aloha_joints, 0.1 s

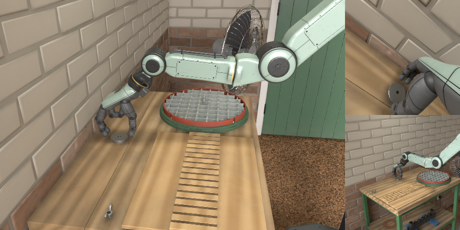R joints 14 38 58 -3 -59 5, 807 -171 19, 0 0 -100, 95 -31 0, 64, tips 19 15 149, 31 98 150, 8 98 150, -13 49 80. Torso joints 696. Base. Camera 776 733 514, -14 -88 -44, -99 16 -1
[0.245, 0.663, 1.005, -0.051, -1.027, 0.082, 0.55, 0.019, 0.015, 0.149, 0.031, 0.098, 0.150, 0.008, 0.098, 0.150, -0.013, 0.049, 0.080, 0.696, 0.000, 0.000, 0.000]

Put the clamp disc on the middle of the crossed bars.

[0.244, 0.660, 1.008, -0.052, -1.026, 0.083, 0.56, 0.019, 0.014, 0.149, 0.031, 0.098, 0.150, 0.008, 0.098, 0.150, -0.013, 0.048, 0.079, 0.696, 0.000, 0.000, 0.000]
